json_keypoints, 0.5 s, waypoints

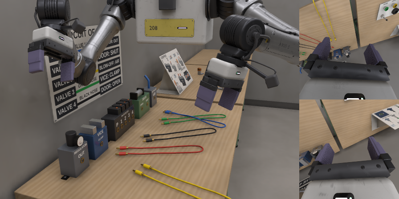R 636 -133 434, 44 20 -87, 90 -9 43, 94. L 544 265 362, 14 -26 -96, 88 -40 24, 94. Base. Camera 1179 352 585, -88 -36 -32, -37 93 -2
{"right": {"points": [583.2, -156.4, 539.2, 585.3, -127.3, 409.6, 687.5, -138.0, 458.9]}, "left": {"points": [527.2, 296.6, 477.1, 594.3, 242.4, 376.0, 493.5, 288.2, 348.9]}, "base": [0.0, 0.0, 0.000]}

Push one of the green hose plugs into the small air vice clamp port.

{"right": {"points": [583.0, -156.6, 539.1, 585.1, -127.4, 409.5, 687.3, -138.3, 458.9]}, "left": {"points": [458.3, 189.9, 348.4, 507.0, 129.9, 240.3, 449.7, 226.5, 221.0]}, "base": [-0.1, 0.0, 0.000]}
